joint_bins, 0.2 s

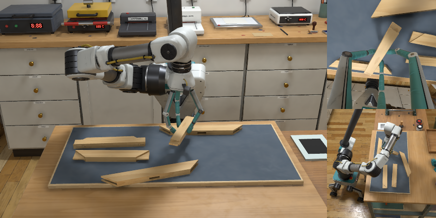R joints 145 17 -85 87 -63 104 -3, 546 48 84, -1 -1 -100, -23 -97 1, 36, tips 0 -27 199, 20 12 199, -20 12 198. Torso joints 57. Camera 1639 150 692, -89 -13 -44, -14 99 -1

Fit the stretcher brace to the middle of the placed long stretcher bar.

125 111 127 113 123 124 94 30 128 128 128 128 128 128 128 128 128 127
